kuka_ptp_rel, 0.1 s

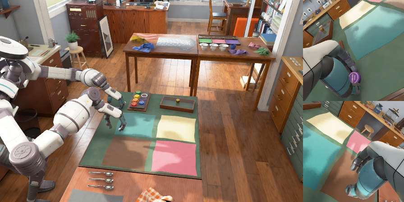R joints 108 62 -67 120 52 -90 72, 724 -294 935, 0 0 -100, 95 -33 0, 43, tips 21 26 154, 30 90 155, 6 90 154. L joints 88 39 -56 114 43 -81 42, 739 67 821, 0 0 -100, -94 33 0, 33, tips 22 -28 153, 30 -81 154, 6 -81 155. Torso joints 325. Base. Camera 741 -1430 1849, 15 82 -55, 98 -18 0

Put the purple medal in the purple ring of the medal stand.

R: GRIP(43.6)
L: GRIP(16.4)
L: SET_thumb({thumb_x 0.0, thumb_y 1.7, thumb_z -0.1})
L: SET_index({index_x 1.0, index_y -1.9, index_z 0.1})
